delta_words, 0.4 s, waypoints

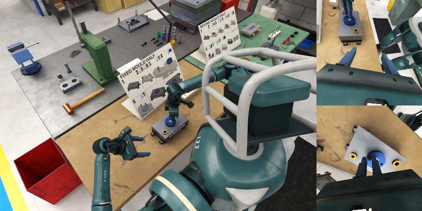R 56 862 620, 0 100 1, -4 1 -100, 15. L -90 808 417, 71 64 31, 40 0 -92, 73. Base. Camera 948, -2 77 63, 100 3 0

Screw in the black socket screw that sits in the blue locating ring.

R right 0 cw 28 close 8 L right 0 B500500500
